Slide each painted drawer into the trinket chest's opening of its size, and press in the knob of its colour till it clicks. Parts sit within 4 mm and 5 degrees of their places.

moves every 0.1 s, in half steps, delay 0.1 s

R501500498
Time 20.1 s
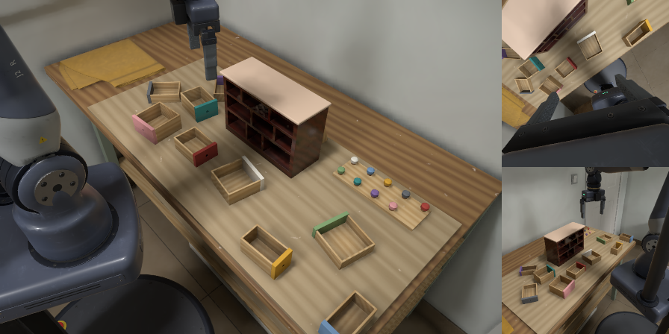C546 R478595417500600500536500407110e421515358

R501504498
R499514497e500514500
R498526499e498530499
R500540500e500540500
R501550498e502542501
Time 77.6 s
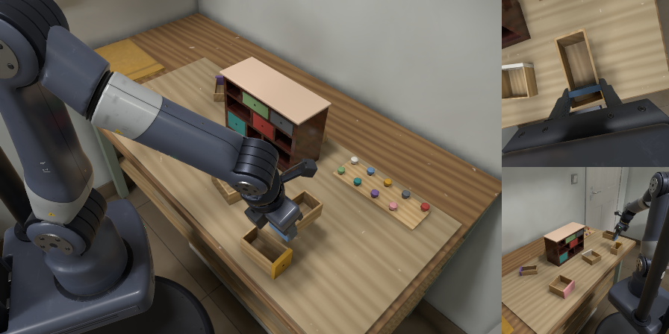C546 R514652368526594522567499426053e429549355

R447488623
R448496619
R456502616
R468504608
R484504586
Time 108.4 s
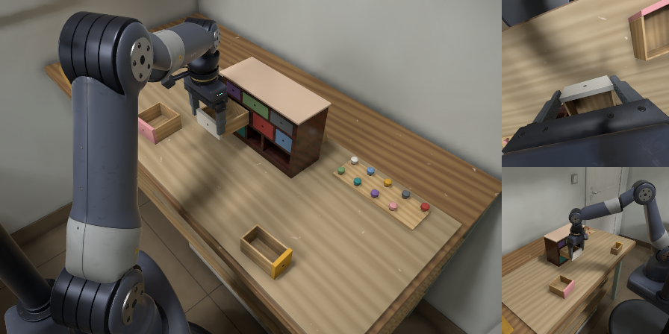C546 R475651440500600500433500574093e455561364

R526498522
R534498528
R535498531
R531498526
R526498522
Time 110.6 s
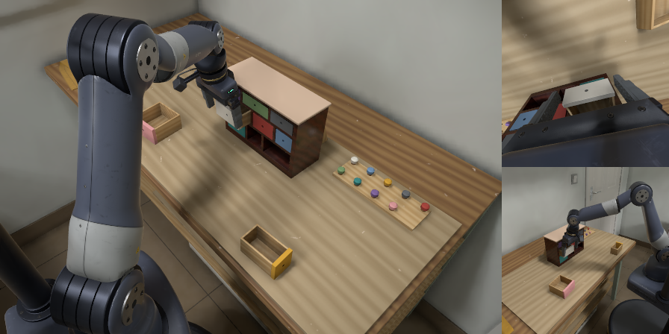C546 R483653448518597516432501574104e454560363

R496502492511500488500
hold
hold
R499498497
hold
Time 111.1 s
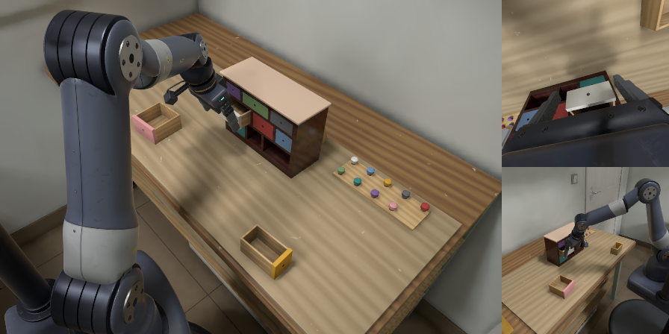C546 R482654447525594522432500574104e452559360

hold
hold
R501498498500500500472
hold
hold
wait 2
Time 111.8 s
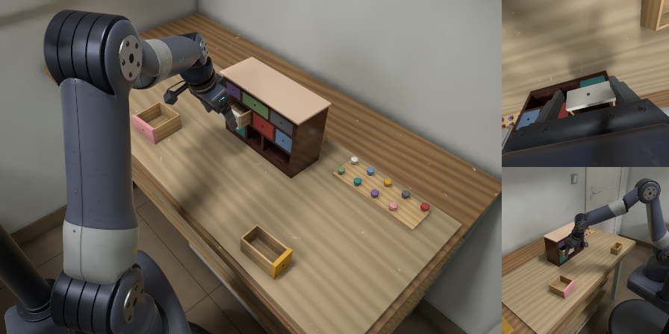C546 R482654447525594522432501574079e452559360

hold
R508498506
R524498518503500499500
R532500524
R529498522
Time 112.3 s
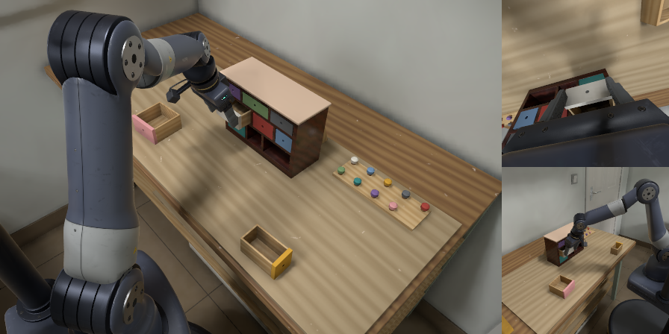C546 R486654449525594523433500574076e454560363

R522498517
R516498513
R512498511
R510498507
R508498503
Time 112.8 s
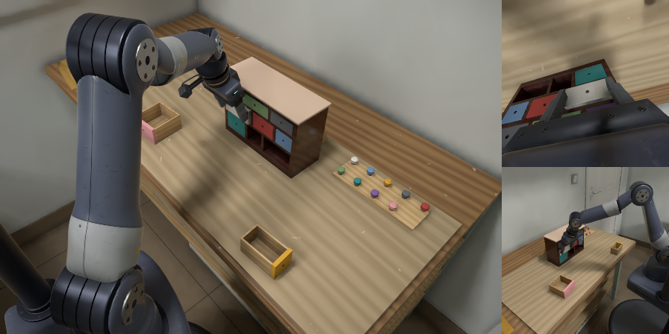C546 R491653454525594523432500574076e456563366

hold
R500498500
hold
hold
hold
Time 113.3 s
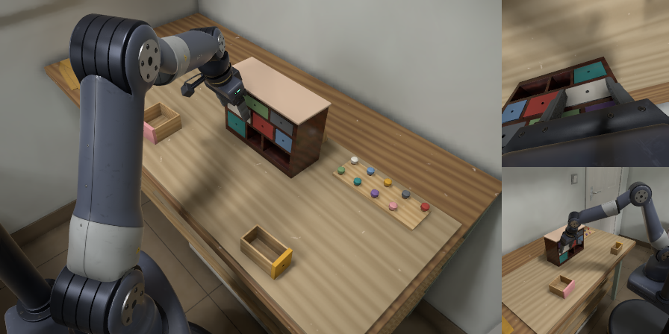C546 R491653455525594523432500574076e456563367

R493498474499508504494
R489500445501520510500
R499500408501534520500
R514498382499546526500
R525498368500552529500
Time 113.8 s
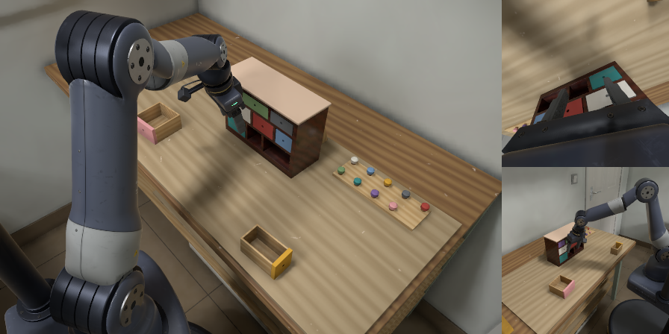C546 R491654437518597518452492588070e456557355

R532500362500552529500
R534498359499552526500
R533498364498550525500
R534502369499548526500
R537504369499548526500
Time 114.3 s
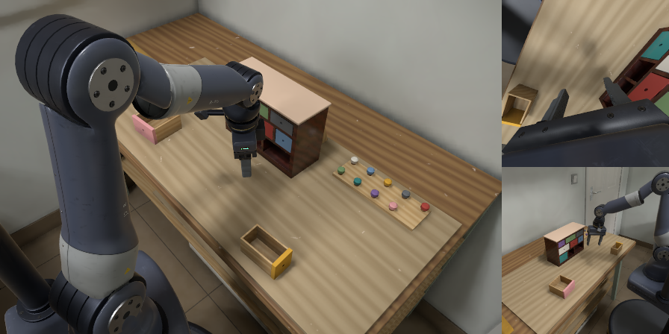C546 R501654401500599515501485599070e456551336

R539504370499548526500
R542506369498548528500
R543510375498548528500
R540514378498548525500
R537518390498546525500
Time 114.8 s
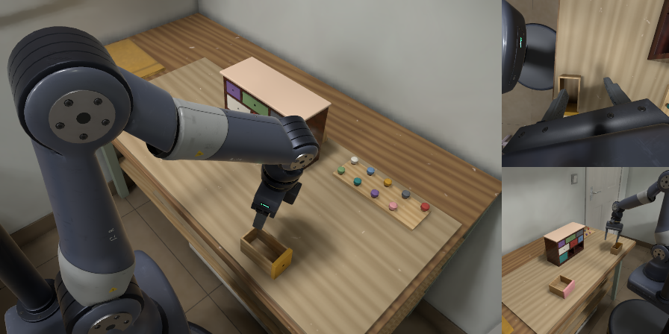C546 R511656367483597519547491588070e460550326

R533524407499542523500
R526528436498532518500
R517528463498518511500
R507518486498508503500
hold
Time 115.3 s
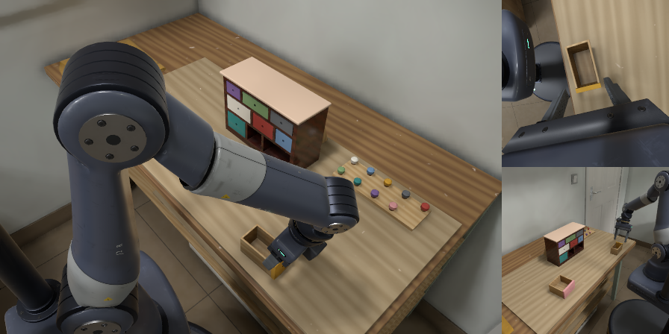C546 R517662352475594523568500573070e470552324

R501500498
hold
hold
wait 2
R502510501
R502520504502502501500
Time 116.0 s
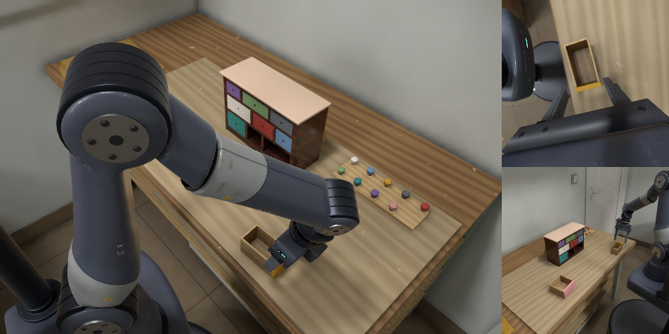C546 R517663352475594523568500573070e470552325

R502528504
R501530503
R500528500
R500524500
R498514499
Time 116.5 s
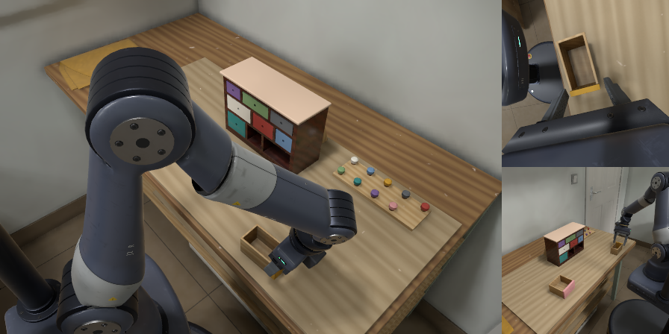C546 R518670353475594524569500573070e476554326

hold
hold
hold
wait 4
R500500500500500500460
R500500500500500500460
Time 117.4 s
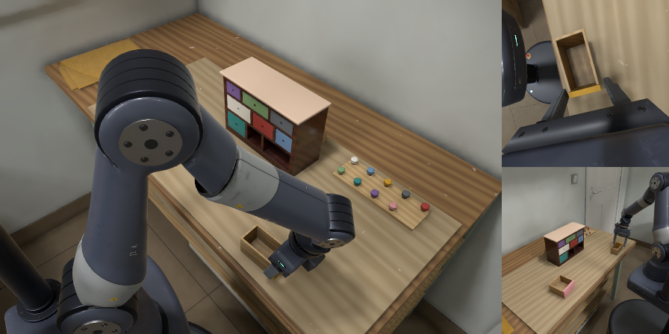C546 R518671353475594524569500573069e476555326

R500498500500500500460
R500498500500500500460
R498500499501500498490
R498500499500500500490
R496490507500506500490
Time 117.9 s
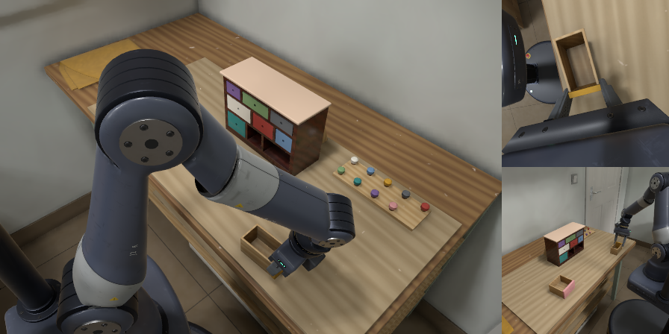C546 R518671353475594524569500573053e476554326

R492474519500518500500
R476466544500538500500
R456470577500558500500
R443480599500570500500
R442490608502570501500
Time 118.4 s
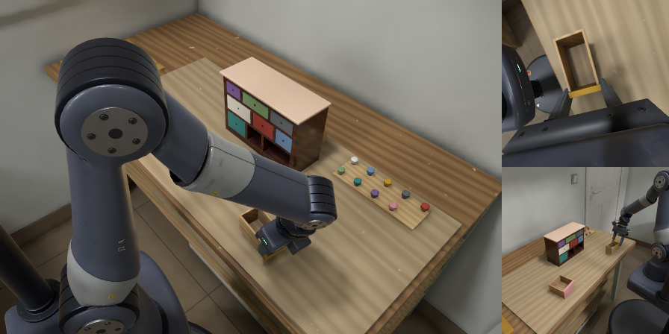C546 R511665366485594530589500545053e462550327

R443496607503566499500
R445498600503562499500
R448498593502556501500
R455502585502552501500
R460502582502550501500
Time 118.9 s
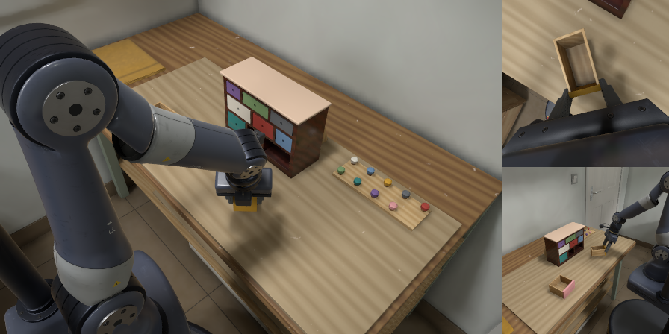C546 R496665392504594533599500489053e453549330

R461498580503546499500
R462498575502544501500
R465500575502546501500
R471500577502548501500
R479498578502548501500
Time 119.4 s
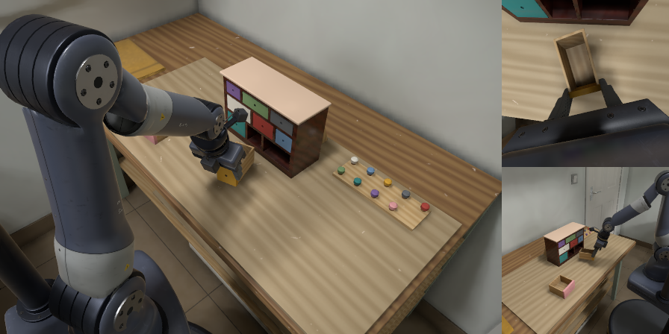C546 R486665414518594529585499447053e452551342

R492498567502542501500
R506500549500528500500
R509502530500514500500
hold
R502498501
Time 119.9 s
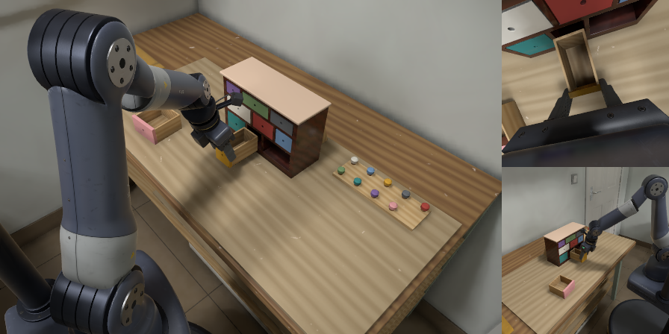C546 R485665428525594522568499426053e453555353

R501498498503500499500
hold
hold
hold
hold
R504498501500502500500
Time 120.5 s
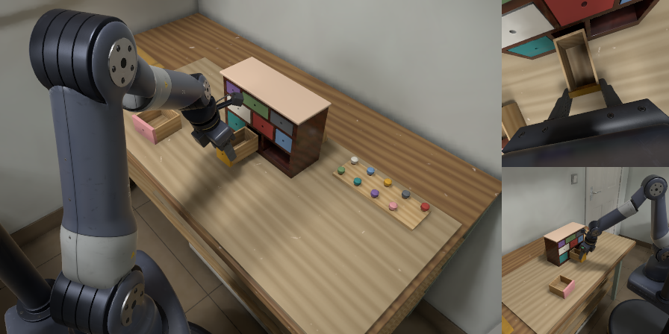C546 R485665428525594523568500426053e453555352

R509500504
R513500509
R517500514
R524498521
R533498527
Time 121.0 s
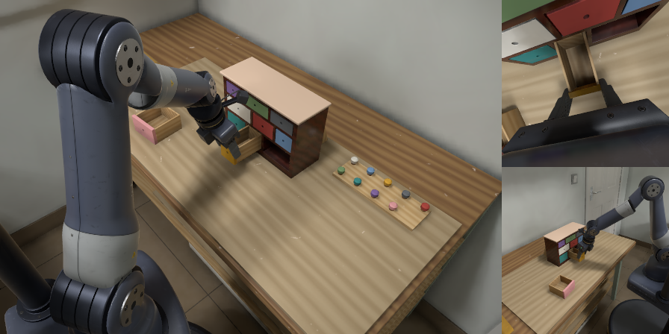C546 R489666431525594523567500426053e455557356

R536498529
R534498528
R531498526
R529498524
R526498522
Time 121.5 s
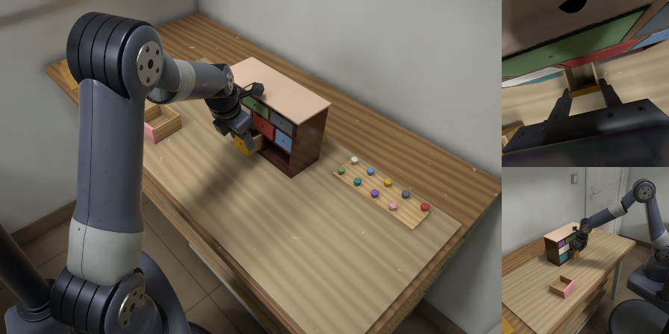C546 R498666439525594523567500426053e459561362

R521498516
R512498508
hold
hold
hold
hold
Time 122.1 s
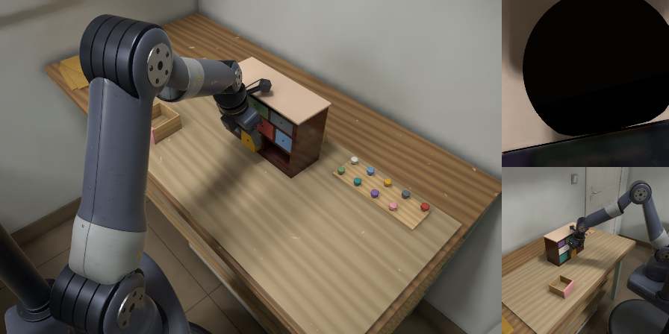C546 R501666442525594523567500426053e461562364

R499498497500500500514
R499498497500500500511
hold
hold
R499500497
R492504490502500497500
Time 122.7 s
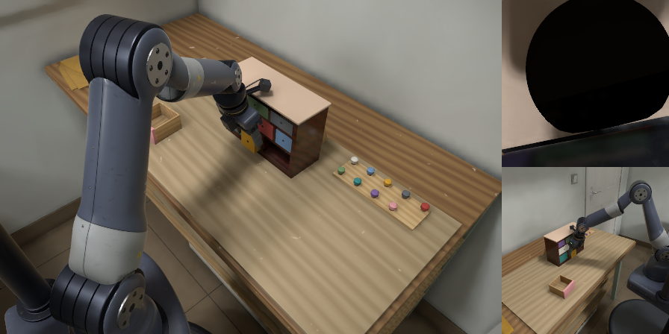C546 R501666442525594523567500426064e461562364

R485510483507500493500
R479510481508500491500
R479508481507498493500
R487506487505498496500
hold
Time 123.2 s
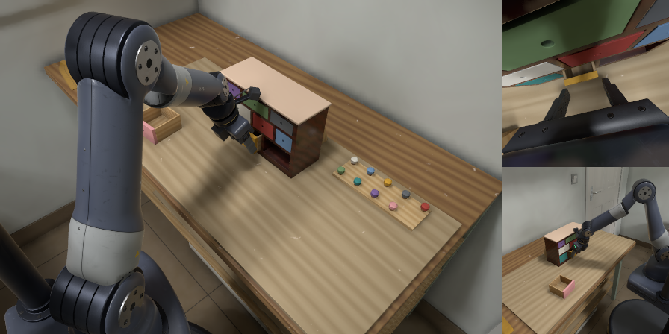C546 R496668438531591528568500426064e458560361

R499498497
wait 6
R502498497
hold
hold
hold
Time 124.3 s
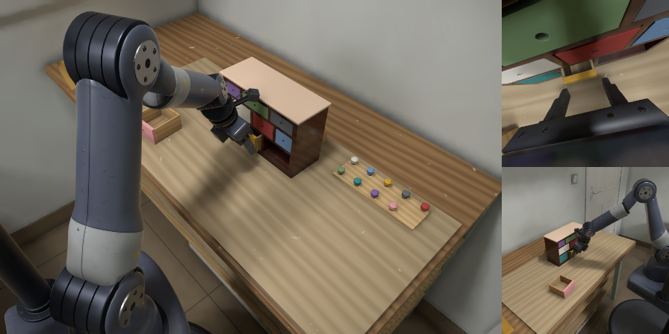C546 R497668438531591529568500426064e458559360

R501500498500500500472
hold
R499498497
hold
hold
hold
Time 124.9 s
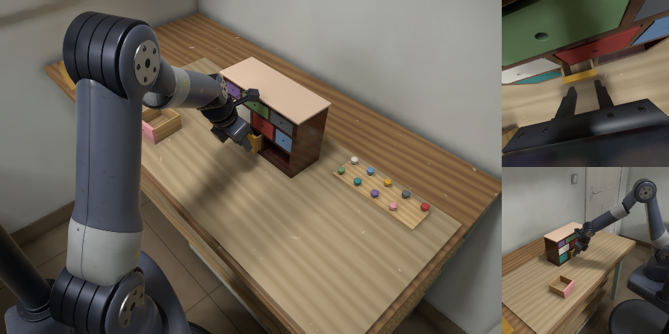C546 R496668438531591528568500426036e458559360

R503500502
R510500507501502498500
R515498510
R516498513
R514498512
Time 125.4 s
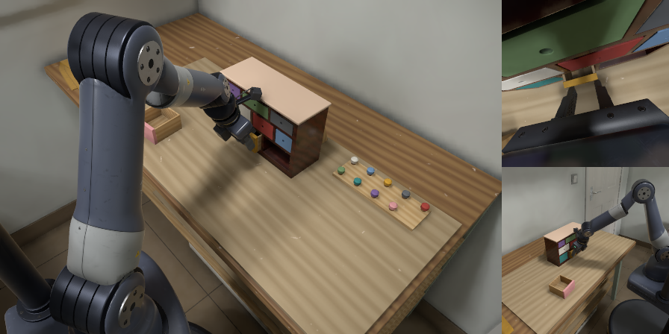C546 R499668440532591528567500426036e459561362

R515498510
R515498510
R512498508
R507498504
hold
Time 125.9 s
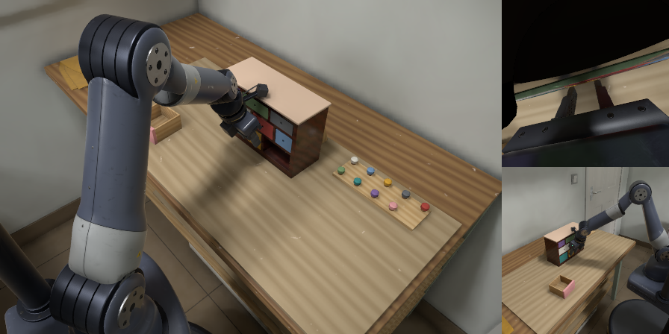C546 R502668443532591528567500426036e460562364

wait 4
R479496491500498500540
R452494485499498502540
R413486493499496502540
R386478506496496502540
R372474518496496502540
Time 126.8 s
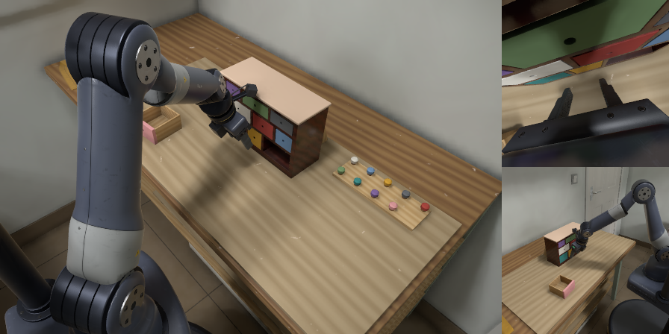C546 R489666442530591528569500427063e453559361

R370472526498496503540
R370474533498494503534
R369476538497494505500
R371480539497494505500
R376486538497494505500
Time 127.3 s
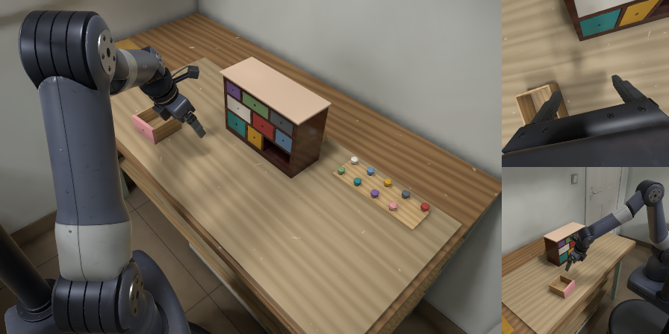C546 R453660450527593527572499431108e440560364

R386494534
R401504530498496503500
R435518519498496503500
R466526508
R486518503
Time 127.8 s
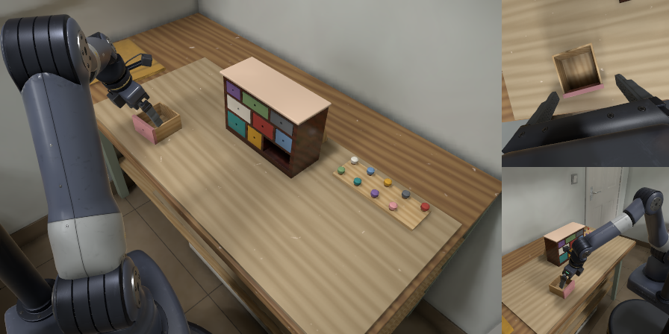C546 R427662458524594525574499433110e431565371

hold
R501498498
hold
hold
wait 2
R499508497
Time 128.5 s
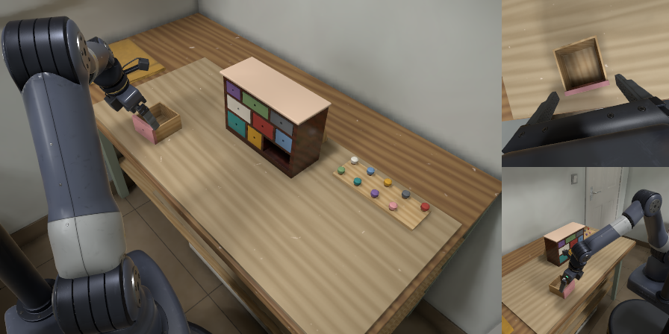C546 R427663458523594525574500433110e430566371

R499516497
R501524498
R500528500502500501500
R499530497
R499524497
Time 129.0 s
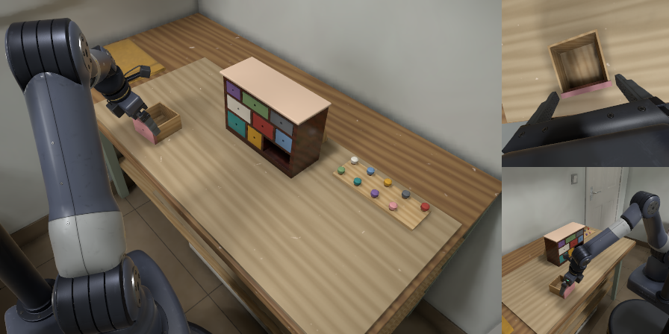C546 R427670458523594526574500433110e430568374

hold
R501502498
hold
hold
R501498498500500500460
R501498498500500500460
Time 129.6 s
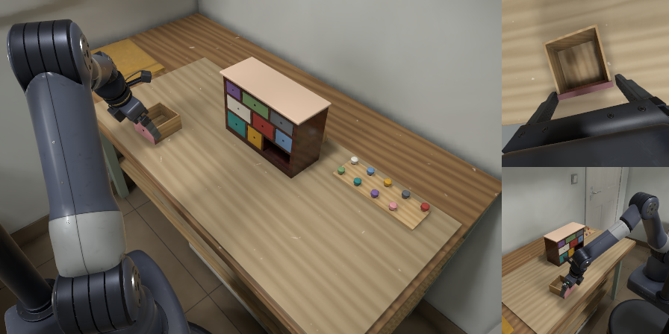C546 R427671457523594526575500433109e430568374

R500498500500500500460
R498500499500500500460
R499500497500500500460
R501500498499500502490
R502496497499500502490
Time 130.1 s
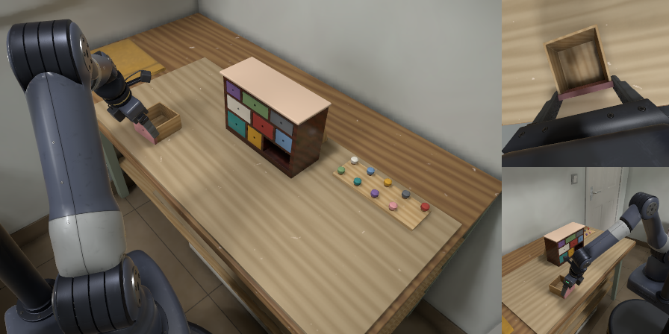C546 R426671458523594526574500433093e430568374

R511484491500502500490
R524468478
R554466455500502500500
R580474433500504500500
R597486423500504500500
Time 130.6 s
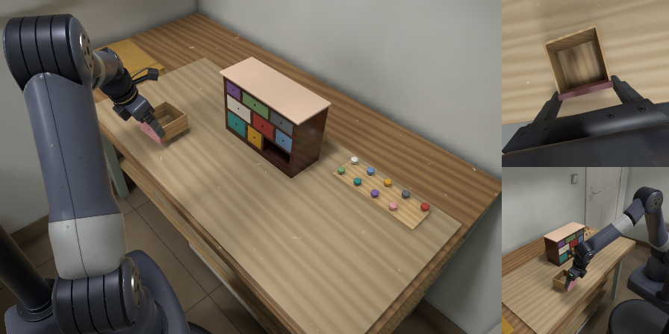C546 R438665449523594525573501432093e435561365

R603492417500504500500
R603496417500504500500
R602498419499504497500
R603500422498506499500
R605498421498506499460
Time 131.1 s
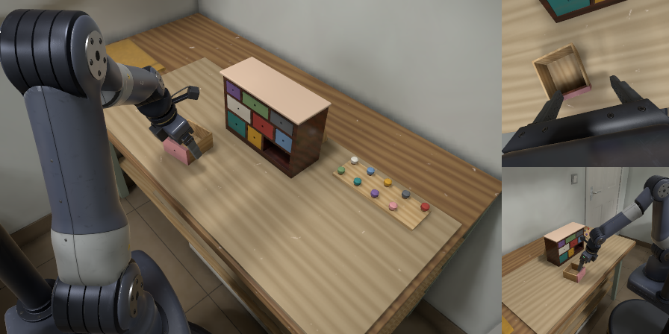C546 R465664427524594524570501429083e446553350

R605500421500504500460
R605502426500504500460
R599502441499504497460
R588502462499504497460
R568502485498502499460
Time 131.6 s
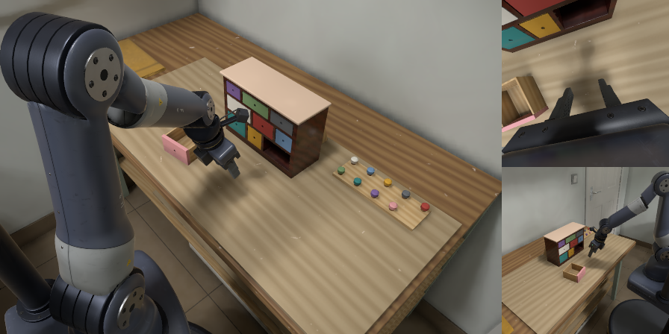C546 R492665411525594524568501427042e453551341

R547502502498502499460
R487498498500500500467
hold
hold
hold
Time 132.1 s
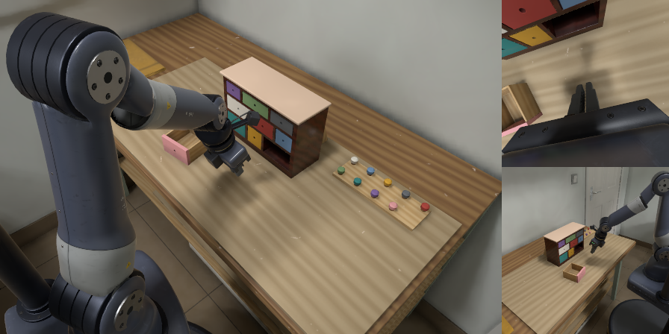C546 R494665410525594523568501427000e454551341

hold
R493482503500500500540
R482466512500500500540
R454460529500498500540
R427464548500496500540
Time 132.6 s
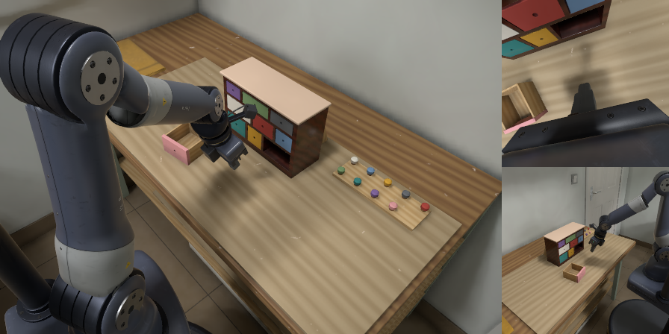C546 R489659414524594523568500427000e451551339

R408472559501490498540
R401484562500486500540
R400496563502486501540
R400504563502486501540
R411516554500488500540
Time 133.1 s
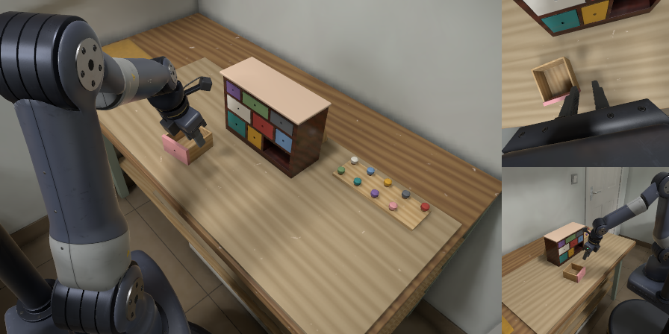C546 R463656430523594526576500435036e445552346

R427524545500494500540
R455530528502498501540
R482528512502498501540
R496518502501498503540
R498506499501500503538
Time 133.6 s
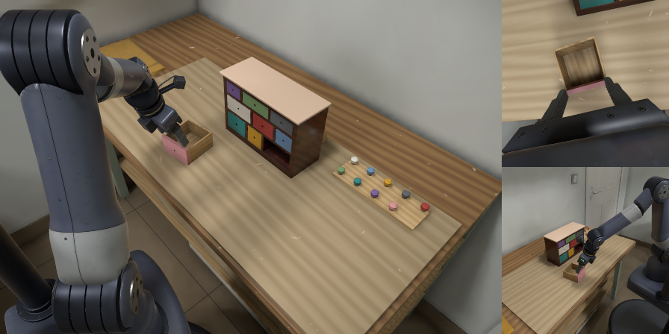C546 R452663437522594527578500437081e442555355

hold
R501498498
hold
hold
hold
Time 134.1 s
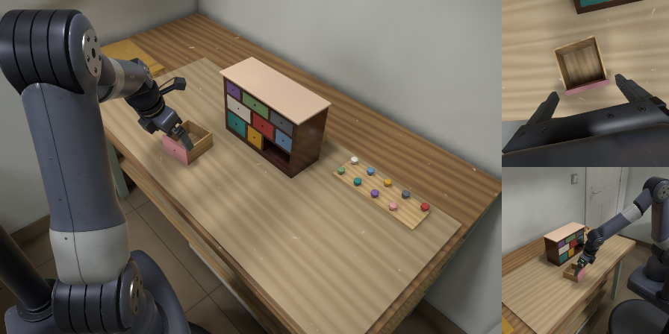C546 R452663437521594527578501437110e442555355

R501508498
R501518498498498499500
R501526498
R501530498
R501530498
R501524498
